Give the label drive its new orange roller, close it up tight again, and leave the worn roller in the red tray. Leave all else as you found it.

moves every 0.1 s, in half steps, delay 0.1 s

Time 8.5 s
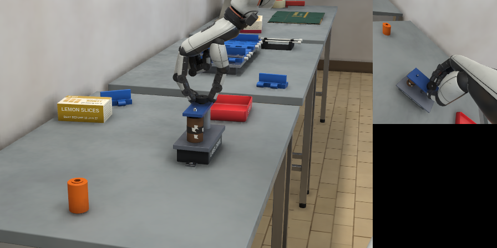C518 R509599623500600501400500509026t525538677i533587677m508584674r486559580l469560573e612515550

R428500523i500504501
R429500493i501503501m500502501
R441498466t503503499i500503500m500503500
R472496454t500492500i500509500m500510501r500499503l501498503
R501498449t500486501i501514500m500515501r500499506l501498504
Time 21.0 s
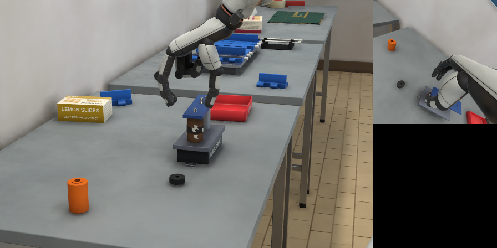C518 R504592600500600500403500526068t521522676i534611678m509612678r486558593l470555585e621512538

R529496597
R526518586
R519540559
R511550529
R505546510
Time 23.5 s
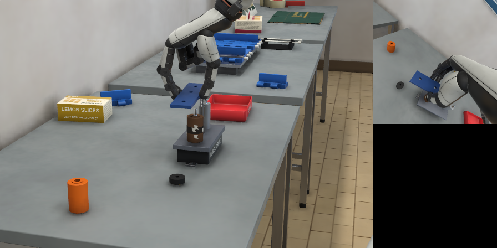C518 R501590591500600501404500527043t521534676i533598678m509598678r486559581l469559573e623512536

R476530409
R478534419
R486534442
R492530465
R497516486
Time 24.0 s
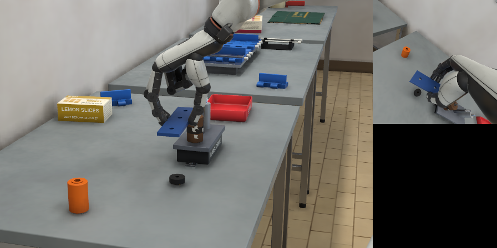C518 R496599571500600501404500526043t522534676i533598678m509598678r486560579l469560572e625512534

hold
hold
hold
R504522501497500503500
R504548501494500506500
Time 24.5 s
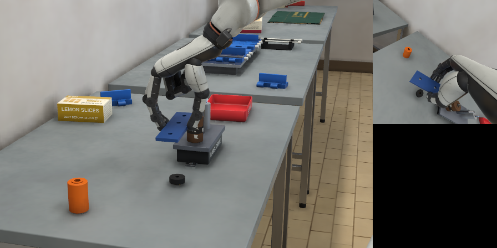C518 R495600570500600500404500526043t521534676i533598678m509598678r486560579l469560572e624512534

R506576503495500509500
R506586503495500511500
R504584501
R503572503499502504500
R501552501
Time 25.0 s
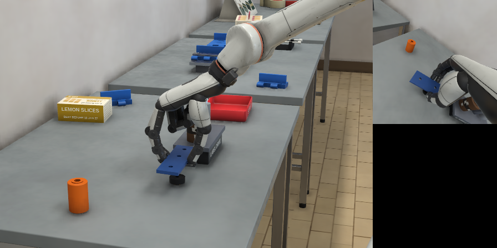C518 R495621570494600496404495526043t521534676i533598678m509598678r486560579l469560572e620512536

R504536501t501513497i499494498m499494498
R503518500t500504499i500498499m500498499
Rt500499500i500501500m500501500
Rt500499500
Rt500499500i500502500m500502500
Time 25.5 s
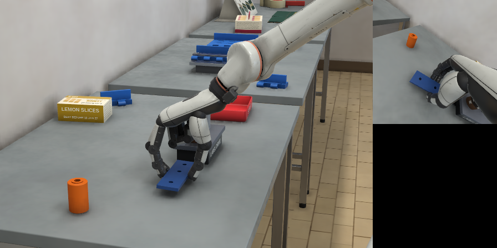C518 R496628570493600496404494527046t521532676i533599678m509600678r486560579l469560572e616513538

Rt500498500i500503500m500503500
Rt500495500i500507500m500506500r500499502l500499502
Rt500489500i500511500m500510500r501496504l500500504
Rt500490500i500510500m500510500r500498508l500498505
R503492500t500493500r500499506l501497508
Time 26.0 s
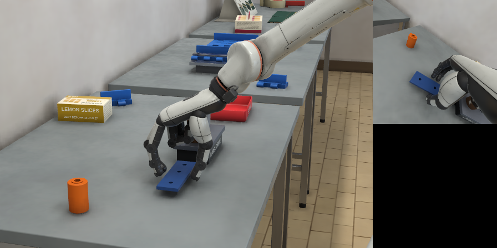C518 R496628570493600496404494527067t521523676i533611678m509610678r486557584l468559576e616513538

R503470500r500500505
R503444506t500501500i500499500m500499500r500500503l501500504
R506422520500500497500r500500503l501500502
R511412535501500496500t500504500i500496500m500496500r500500505l501499503
R516410553503500494500t500506500i500497500m500498500r500500503l501499501
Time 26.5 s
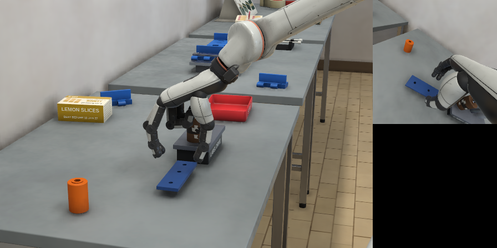C518 R496615573494600496404495527069t521522676i533612678m509612678r486557590l470556583e621512536

R520418566t500501500i500499500r500500503l500499501
R523426577501498496500t500501500i500499500m500499500r500500501
R526438583503498494500t501508499i500495499m500494499r500500498l500500498
R526450591504500496500t500503500i500497500m500496500r499500500l501500500
R525474587504500496500t500507499i500496499m500496499r500500499l501501499
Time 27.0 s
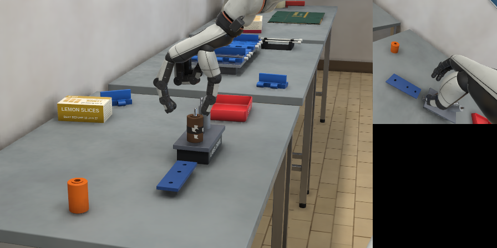C518 R502596592497600498404498526056t522529676i533606678m509606677r486557592l469555583e623512536

R520508572503500494500t499497501i500500501m500501501r500500502l500500502
R514540549r500500501l500500501
R508562524
R504564507
R501552499503500500500
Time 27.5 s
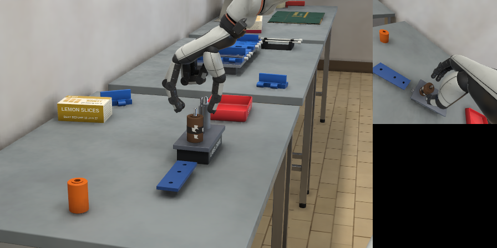C518 R505605606500600499403500526058t521527677i534606679m509606678r486557594l470555585e617513542

R501532499t500505500i500494500m500495500
R501514499t500511500i500488500m500489500
R501504499t500513500i500486500m500487500
Rt500512500i500487500m500487500
Rt500509500m500494500
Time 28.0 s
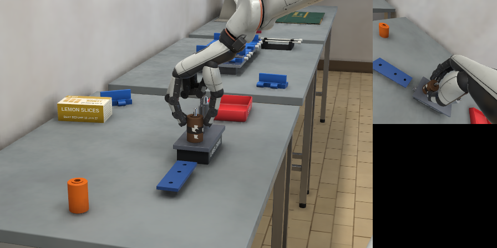C518 R505609606500600500403500526035t521538677i534594679m509594678r486557594l470555585e617513542

Rt501503499i500495499m500498499
Rt502514496i499492497m500494497r500501497l501501498
R503490500t503524492i498487495m499489495r500500496l501501496
R503466500t503529491i497485495m499487495r500500496
R503438500i497484495r500500496l501501496
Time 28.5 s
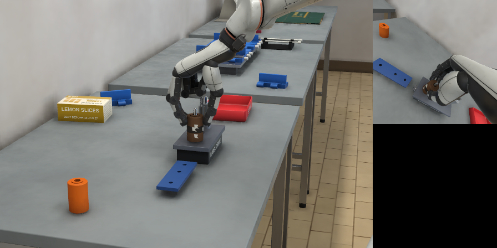C518 R505607606500600500403500526031t521539676i534591679m509591678r486557590l470556581e617513542

R501424499t503528492i497483495m500486495r500500496l501501497
R501420499r500501496l501501497
R501420499r500501496l500501497
R503420503500502500500
R506426511499506499500m499487495r500501496l500501497
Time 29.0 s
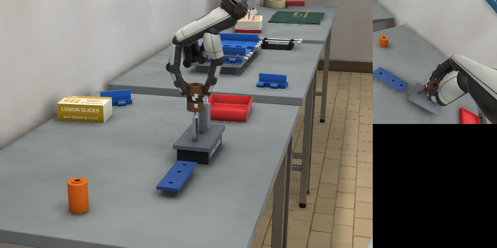C518 R505586606500600500404499527030t521539677i534591678m509591678r486558584l470558576e621512539

R511440532499510499500
R520462566500516500500t503529491r500501497l500501497
R528486593500520500500r499502498
R531504607500522500500
R531514610500524500500
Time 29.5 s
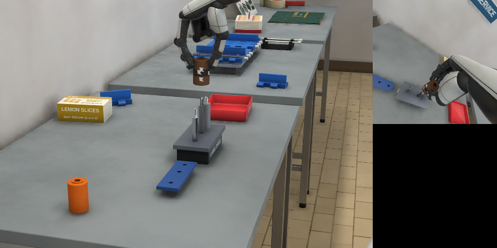C518 R510577622500600500408500539030t521539677i534591678m509591678r486560581l469559573e619513542

R533518608501524499500r500501499
R533520605503524500500
R531524607503524500500
R531526604503524500500
R531528604503524500500
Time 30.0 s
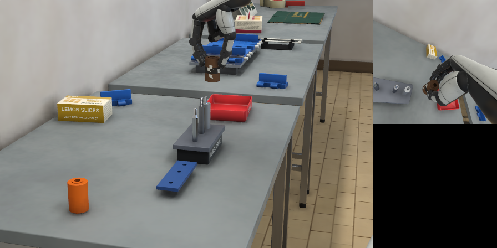C518 R518583651500600499419501559030t521539677i534591678m509591678r486561580l469559572e612516554

R533530605503524500500
R531532607503524500500
R530532605503524500500
R530530602504524501500
R531532601504526501500
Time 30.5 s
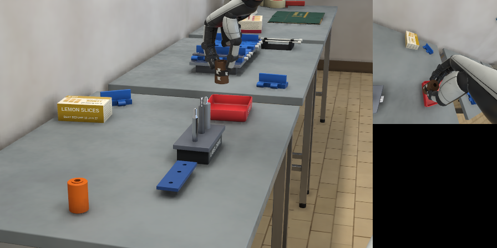C518 R525592680500600498434502575030t521539677i534591678m509591678r486561580l469559572e606523570

R531532601503524500500
R526530591503522500500
R520524572504516498500
R511514544506510500500
R505504518
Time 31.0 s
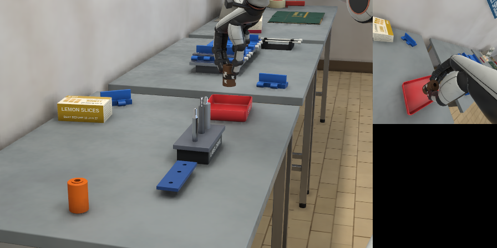C518 R532600703500600498449502586030t521539677i534591679m508591678r486561580l469559572e602535586

hold
hold
hold
hold
hold
hold
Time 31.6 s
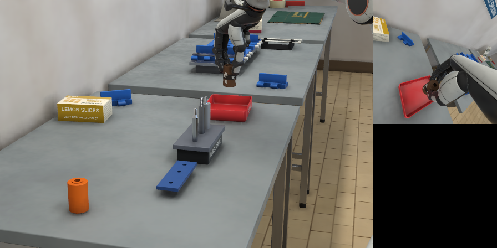C518 R532601705500600500450500587030t521539677i534591679m508591678r486561580l469559572e601536587

R498496496
Rt502528491m500488495
hold
hold
R501526499
R500554497
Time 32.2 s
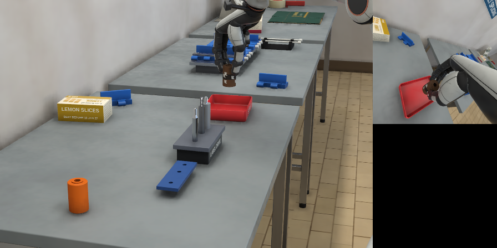C518 R532601705500600500450500587030t521539677i534591679m509591678r486561580l469559572e601536587

R500576497499502501500
R500574497
R501560499
R501540499t501521494i498487496m500491496
R501518499t500507499i499496499m500497499
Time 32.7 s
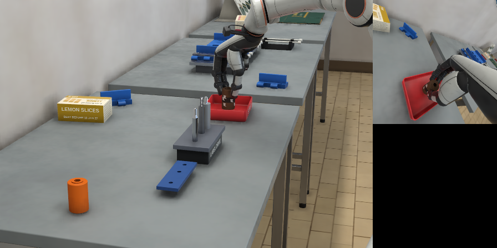C518 R532619705500600499451500587030t521539677i534591679m509591678r486561580l469559572e600538588

R501506499t500499500i500501500m500501500
Rt500499500i500502500m500501500
Rt500499500i500502500m500502500
Rt500499500i500502500m500502500
Rt500495500i500507500m500506500r500499502l500499502
Rt501489500i499511500m500511500r500498506l500500504
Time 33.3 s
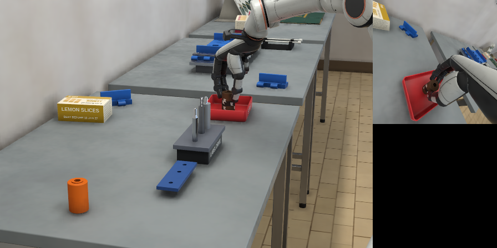C518 R532621705499600500451500587039t520535677i534596679m509595678r486560580l469559573e600538589

Rt501486500i499514500m500515500r500498505l500499505
R501486496t501491500r500498509l502496505
R501464496l501497505
R500440497500498500500r500499506l500500504
R498430493l500501504
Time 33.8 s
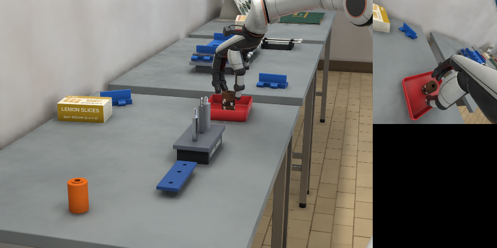C518 R532617705499600500451500587065t521523677i533610679m509610678r486557591l470555580e601537588

R491426478500496500500r500500502l501500503
R478422454500492500500
R464428430501490499500r500500501
R457442412501490499500l500499501
R452458405499490499500m500501500
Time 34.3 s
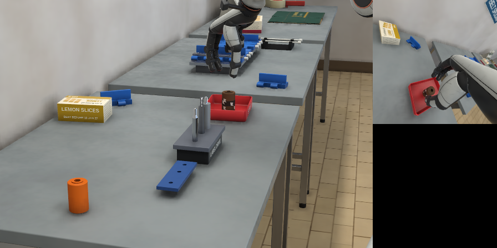C518 R526598694499600501446499584066t522523677i533610679m509610678r486557593l470556584e602531581

R452468402497488500500
R452476402497488500500
R449482399499490501500
R448486401499490499500t500499500i500501500
R448490398499490499500
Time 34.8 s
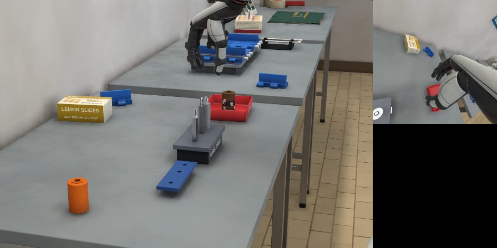C518 R513591667499600501438499578066t522523677i533610679m509611678r486557594l470555585e603522566

R449492399497490500500
R451494398497490500500
R449494399499490501500t500499500i500501500m500501500
R449498399499490501500
R451500398497488500500m500501500
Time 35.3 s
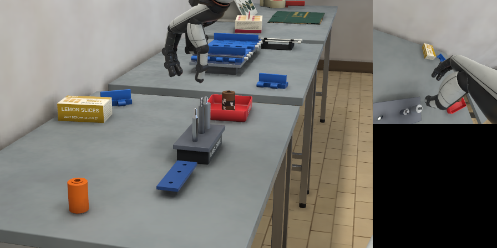C518 R499589640499600501431499572068t522522677i534611679m509611678r486557594l470555585e605518554

R452502399499488499500m500501500
R449502399497490500500
R451504401497490500500
R451504401499490501500t500499500i500501500
R451506401499490501500
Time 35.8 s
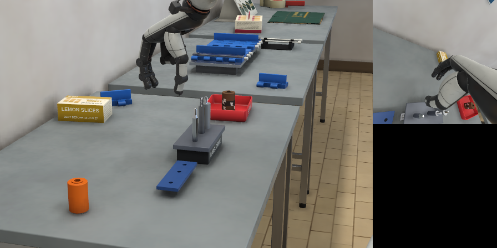C518 R485591613500600500424500565069t522521677i534611679m509612678r486557594l470555585e604516547

R449508399499490501500
R452508402497490500500
R452510402497490500500i500501500m500501500
R452510402499488501500
R451514401499488501500t500499500
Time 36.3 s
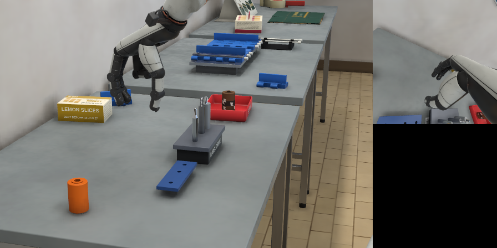C518 R471593586500600500419500558071t522521677i534612679m509613678r486557594l470555585e601517542

R451512404499490501500
R451514401499490501500
R452516402499490501500
R452518402499490501500
R452522405499490501500
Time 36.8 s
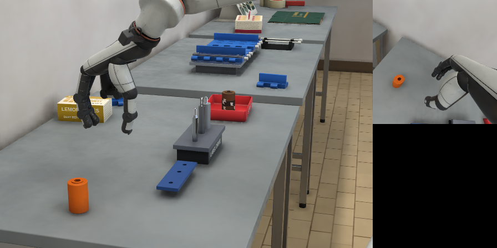C518 R458598559500600501413500550072t521520677i534613679m509613678r486557594l470555585e592520537

R452526405499490501500
R455528408499490501500
R464528425499490501500
R476530450
R487522473497496503500
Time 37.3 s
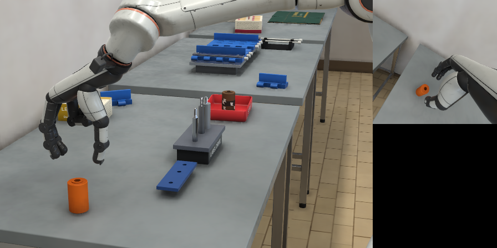C518 R446606536501600501409501542072t522520677i534613679m509613678r486557594l470555585e581526531

R495508490
hold
R504498501
hold
R504504504t500501500i500499500
